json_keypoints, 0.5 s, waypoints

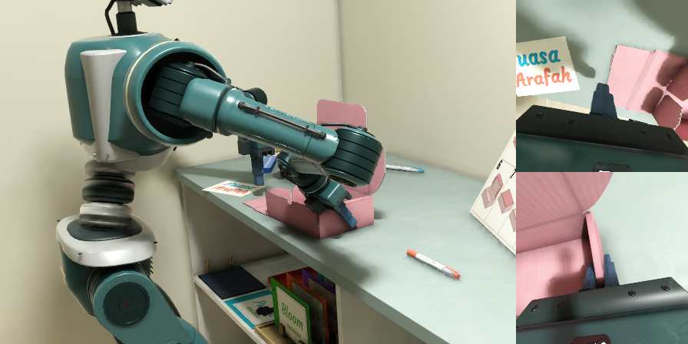R 439 -107 825, 61 6 -79, 10 -100 0, 9. L 389 254 847, 0 -1 -100, 9 -100 1, 0. Base. Camera -323 -1408 1338, 38 89 -25, 91 -41 -8
{"right": {"points": [365.7, -114.7, 919.7, 437.2, -93.1, 824.7, 440.0, -121.8, 824.7]}, "left": {"points": [388.6, 255.2, 967.2, 389.5, 244.4, 847.2, 387.7, 264.3, 847.1]}, "base": [0.0, 0.0, 0.000]}

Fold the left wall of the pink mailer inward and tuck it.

{"right": {"points": [365.3, -114.8, 915.9, 438.1, -98.1, 821.4, 440.0, -118.0, 821.4]}, "left": {"points": [388.7, 259.7, 941.4, 389.8, 249.2, 821.5, 387.9, 269.1, 821.4]}, "base": [-0.2, 0.0, 0.000]}
